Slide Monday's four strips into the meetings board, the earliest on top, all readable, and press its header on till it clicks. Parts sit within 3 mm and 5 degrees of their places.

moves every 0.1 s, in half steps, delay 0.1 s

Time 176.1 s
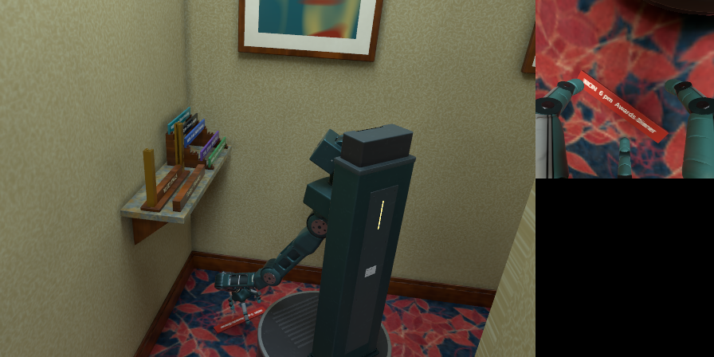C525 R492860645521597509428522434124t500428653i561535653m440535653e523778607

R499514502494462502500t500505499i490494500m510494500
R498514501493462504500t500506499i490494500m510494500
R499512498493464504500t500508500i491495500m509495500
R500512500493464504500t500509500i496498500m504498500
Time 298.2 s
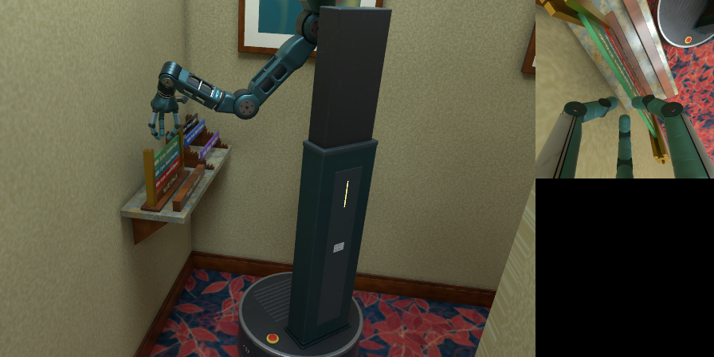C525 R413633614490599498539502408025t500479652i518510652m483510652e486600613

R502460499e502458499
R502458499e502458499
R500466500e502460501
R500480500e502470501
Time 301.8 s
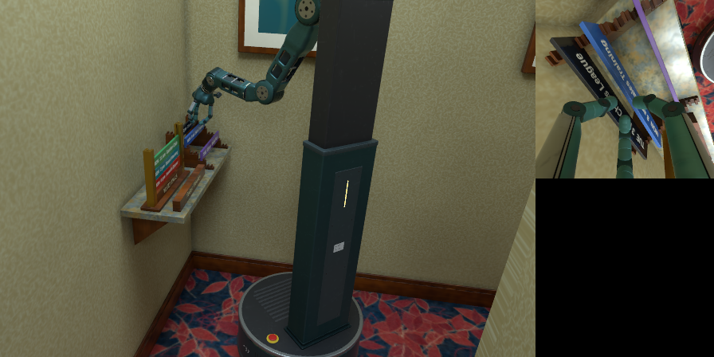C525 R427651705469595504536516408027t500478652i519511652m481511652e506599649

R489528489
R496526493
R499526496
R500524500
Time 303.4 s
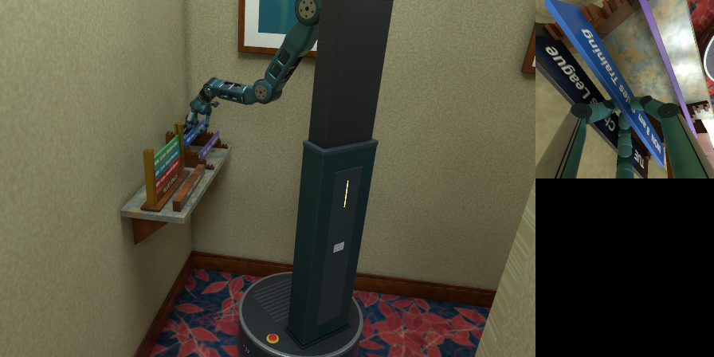C525 R425659703469595504536516408014t500487652i516509653m489506653e504599649

Rt500505500m505497500
Rt500505500m505497500
Rt500505500m505497500
Rt500504498i493496497m506496496
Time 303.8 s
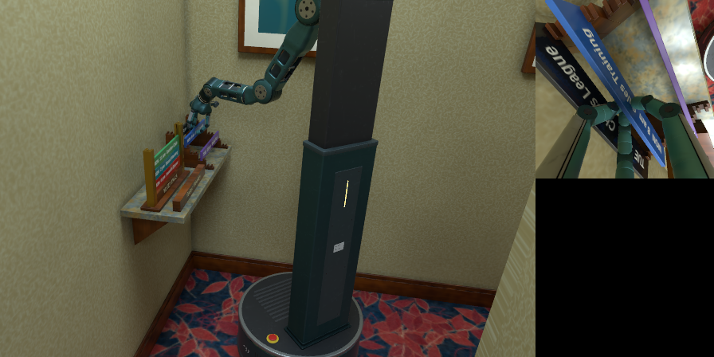C525 R425659703469595504536516408008t500491653i517510653m493504654e504599649

Rt500513491i481489489m518490486
R502490499t500522484i470483479m528484475
R504468501t500524483i468482476m530483472
R504448499
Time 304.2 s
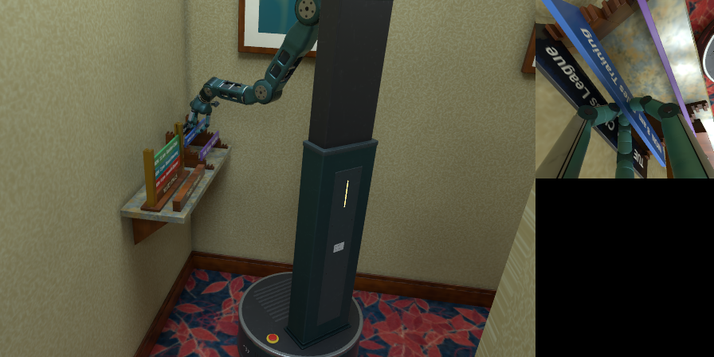C525 R425657703469595504536516408002t500494651i514508652m495503651e505599649

R505440497m529483474
R504426493499498498500
R501406489499498496500
R500392485498500494500
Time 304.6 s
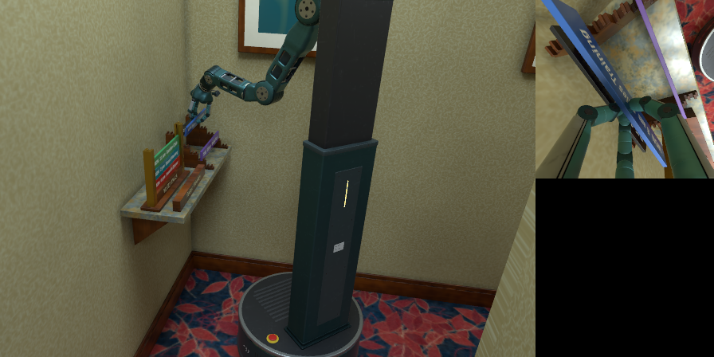C525 R426642702470595504536516408002t500494651i514508651m495503651e505599648

R502388479498500492500
R502400460498500492500
R494422433497498490500
R488452408497498490500
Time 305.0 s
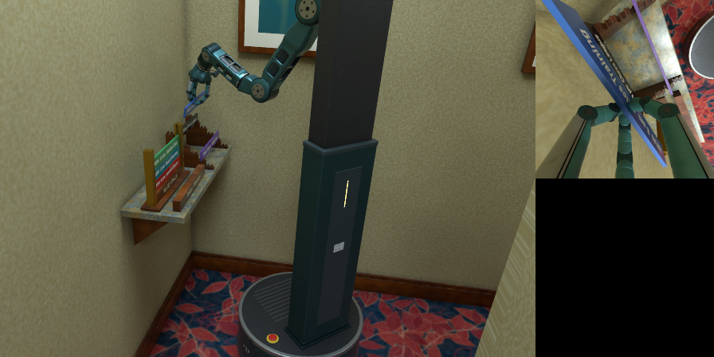C525 R426622694475597503537513408002t500494651i514508651m495503651e500597648

R483478393497500490500
R480496387498500492500
R478502388498500492500
R477502390500498492500
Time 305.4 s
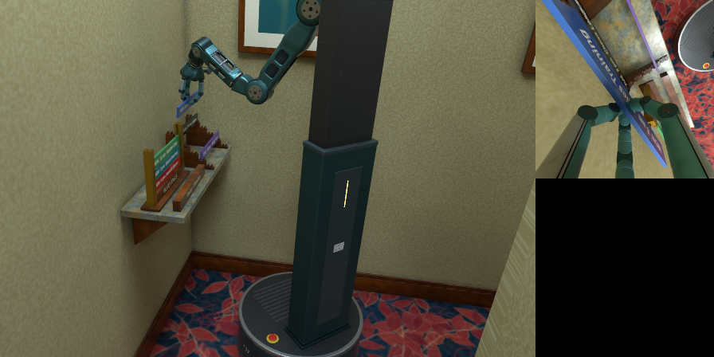C525 R423620671480598502538510408002t500494651i514508651m495503651e497597639

R478502390498498492500
R480502389498500492500
R483500393498500492500
R483500393498500492500
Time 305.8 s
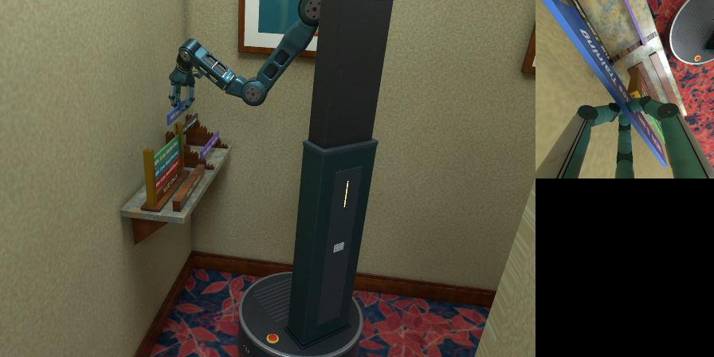C525 R419620649485599502539507408002t500494651i514508651m495503651e492595629

R483500391498500492500
R483502393498500492500
R484502401498498494500
R485504415499498496500
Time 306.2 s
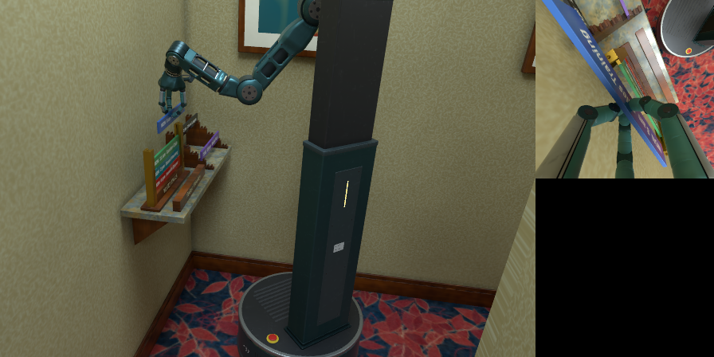C525 R415621627490600501539505408002t500494651i514508651m495503651e488592619

R489506430
R491508444498500499500
R494510456
R494508471
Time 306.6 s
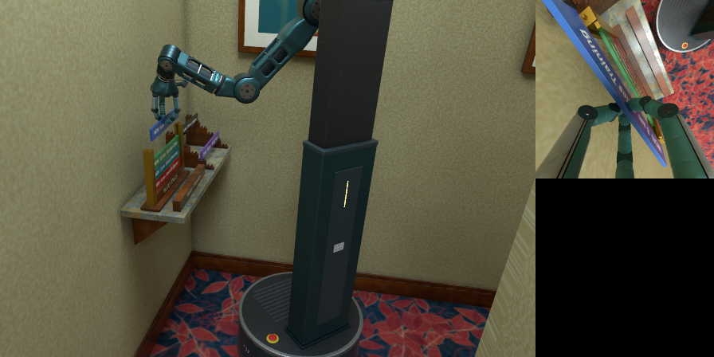C525 R413622615491600500539504408002t500494651i514508651m495503651e485589613

R498504484500500500500
R499500496
hold
hold
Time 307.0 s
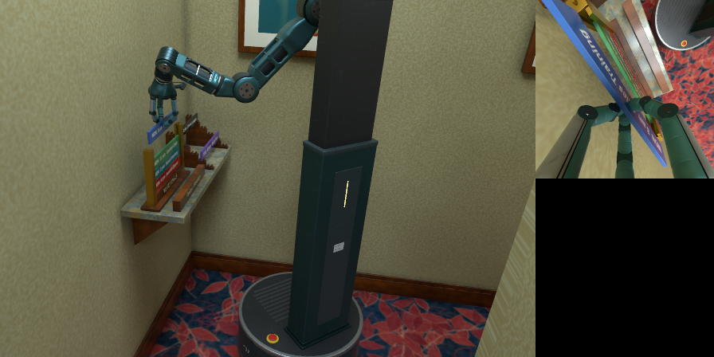C525 R413623613492600500539504408002t500494651i514508651m495503651e485588612

hold
R503498503501502504500
R503498505502506506500
hold
hold
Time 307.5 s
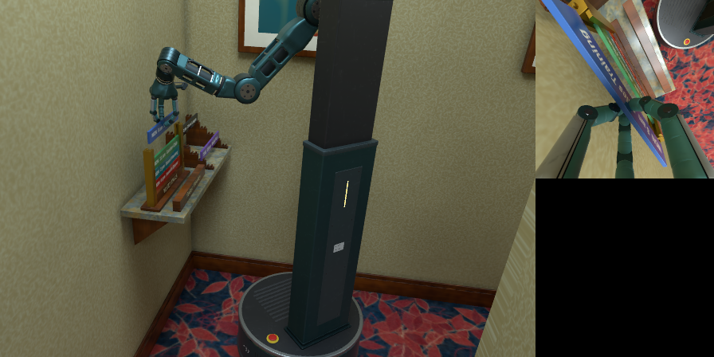C525 R413623614489599501537505407002t500494651i514508651m495503651e486589612

hold
R500504500
R500510500e502512501
R502516501e502520501
R502512501
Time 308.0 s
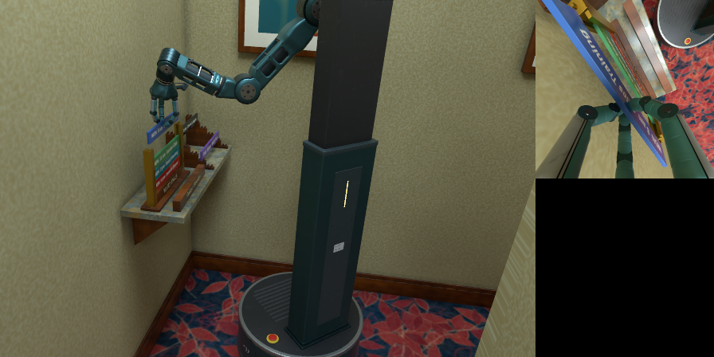C525 R413624614489599501537505407002t500494651i514508651m495503651e486591612

hold
hold
R499500498
R501500498
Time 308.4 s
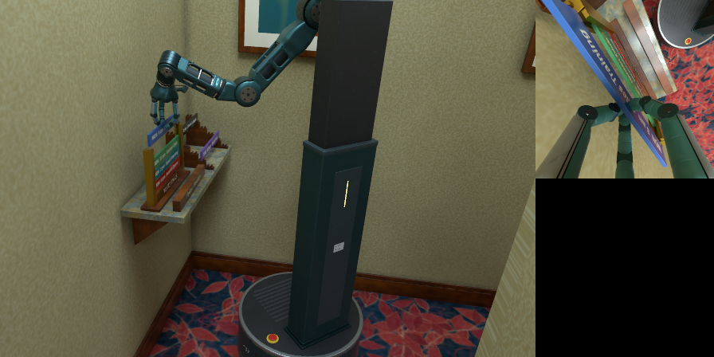C525 R413626614489599501537505407002t500494651i514508651m495503651e486592612

hold
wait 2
R500500500
R500504500e500506500
R500506500e500510500
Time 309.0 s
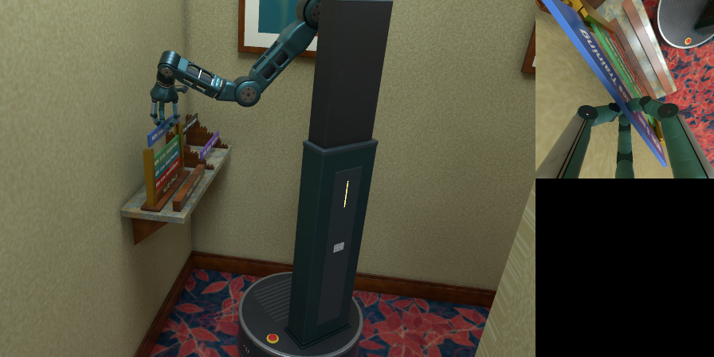C525 R414626614489599501537505407002t500494651i514508651m495503651e486592612

R500504500
hold
hold
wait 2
R498500501
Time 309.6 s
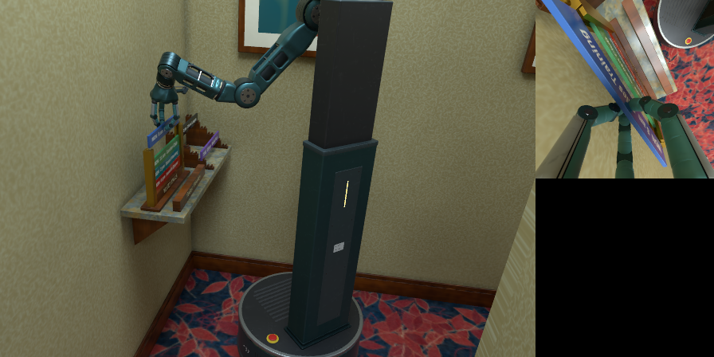C525 R413627614489599501537505407002t500494651i514508651m495503651e486593612

hold
hold
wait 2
R501502502
R501506502e500508500
